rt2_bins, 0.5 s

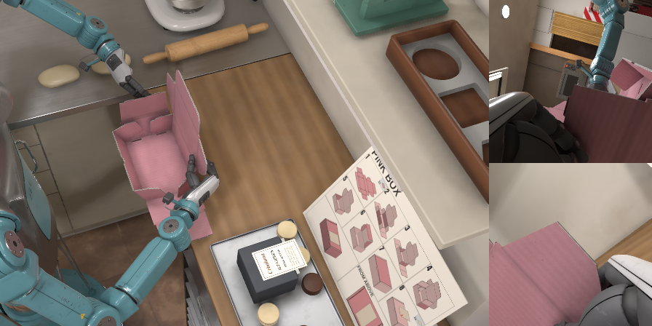R 533 11 1010, 9 100 -4, 100 -9 0, 0, tips 17 37 124, 21 49 125, 6 49 125. L 461 233 1037, 53 -45 -71, 7 86 -50, 0, tips 12 -47 122, 21 -48 124, 4 -51 125. Base. Camera 242 -851 2353, 25 50 -83, 93 -37 6

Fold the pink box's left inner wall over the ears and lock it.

0 120 129 128 123 120 128 255 128 128 128 128 128 128 128 128 128 128 128 128 128 128 128 255 128 128 128 128 128 128 128 128 128 128 128 128
